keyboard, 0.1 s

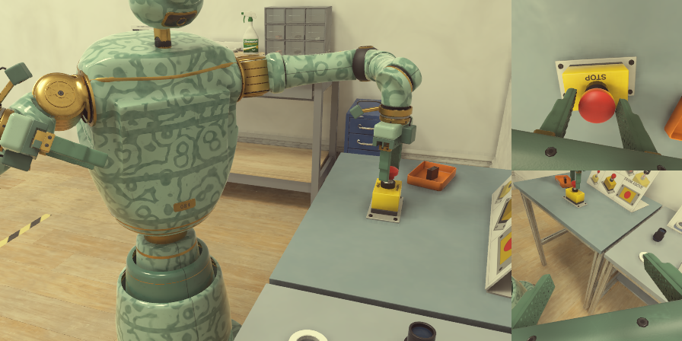R -252 245 653, 84 47 26, 45 -35 -82, 110. L 296 402 968, 0 100 0, 60 0 80, 49. Base. Camera 1345, -1 38 93, 100 2 0

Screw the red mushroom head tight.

L> f1 s1 q11
